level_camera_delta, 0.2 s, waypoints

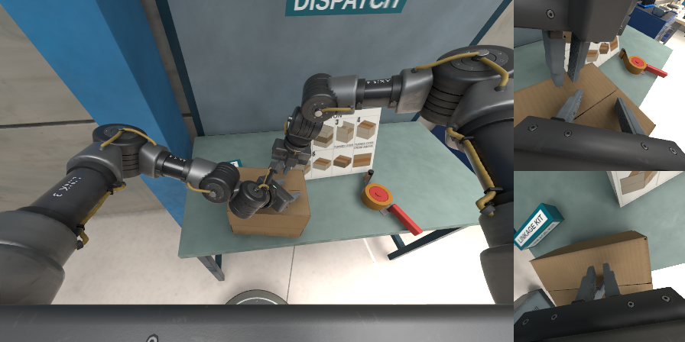R 87 510 409, -19 98 4, 98 19 -8, 15. L 107 530 347, 63 57 53, 65 0 -76, 59. Base. Head 0 52. Camera 1588, 0 78 62, 100 0 0

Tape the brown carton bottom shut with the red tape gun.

R550485514514498499540 L501508499499500502500 B500500500
